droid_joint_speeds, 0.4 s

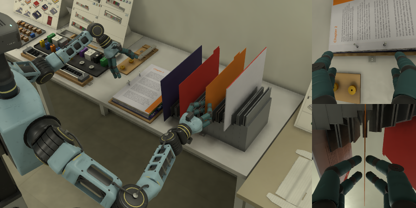R joints 29 62 -46 102 -49 -19 24, 643 -281 189, 97 24 0, -24 97 0, 7, tips 19 -12 131, 19 11 131, -19 11 131, -19 -12 131. L joints 45 27 -15 68 57 -87 16, 635 259 95, 32 -44 -84, -94 -23 -24, 112, tips 19 66 131, 19 -66 131, -19 -66 131, -19 66 131. Torso joints 673. Base. Camera -123 -1065 1211, 42 61 -67, 79 -62 -7

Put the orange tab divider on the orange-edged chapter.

[0.00, 0.00, 0.00, 0.00, 0.00, 0.00, 0.00, 1.00, 0.000, 0.013, 0.000, 0.000, -0.013, 0.000, 0.000, -0.014, -0.001, 0.000, 0.013, 0.000, 0.00, 0.00, 0.00, 0.00, 0.00, 0.00, 0.00, 0.00, 0.000, 0.000, 0.000, 0.000, 0.000, 0.000, 0.000, 0.000, 0.000, 0.000, 0.000, 0.000, 0.000, 0.000, 0.000, 0.000]
